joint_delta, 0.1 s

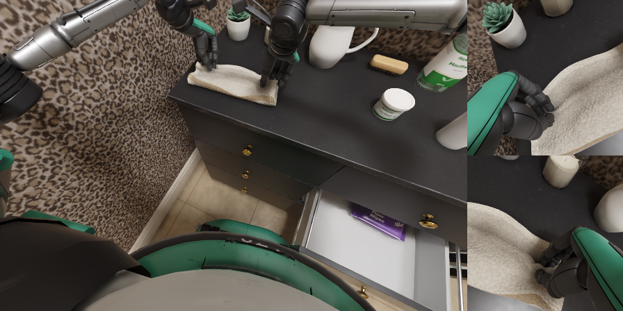R joints 105 17 -104 89 71 -69 95, 548 43 888, -17 22 -96, 95 -23 -22, 1, tips 17 40 122, 21 57 125, 3 57 125, -13 53 122, -28 54 109. L joints 78 52 -69 89 75 -68 27, 587 217 885, -23 -12 -96, -96 20 21, 0, tips 16 -42 123, 22 -57 125, 4 -55 124, -13 -52 122, -28 -54 110. Torso joints 221. Base. Head 14 55. Camera 132 17 1249, 42 14 -89, 24 -97 -4

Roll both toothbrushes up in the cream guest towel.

R500500500499501500499499t501519492i499487495m500495498r500500500l500499500 L500501500502500499501500t502480491i499513495m501504499r500500500l500500500 B500500500 E499499
